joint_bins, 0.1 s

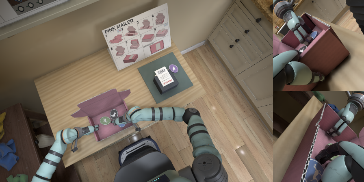R joints 39 32 -58 101 71 -65 9, 386 -6 885, 0 0 -100, 30 95 0, 58, tips 12 3 104, 18 73 105, 3 76 105. L joints 44 55 -62 93 -97 59 105, 417 170 888, 0 -2 -100, -2 100 -2, 5, tips 13 -46 103, 18 -63 105, 4 -64 104. Torso joints 351. Base. Camera 262 -54 1940, 24 -12 -96, -45 -89 0

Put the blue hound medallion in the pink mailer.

128 128 128 128 128 128 128 183 128 128 128 128 129 128 128 129 128 128 128 128 128 128 128 128 0 128 128 128 128 128 128 128 128 128 128 128 128 128
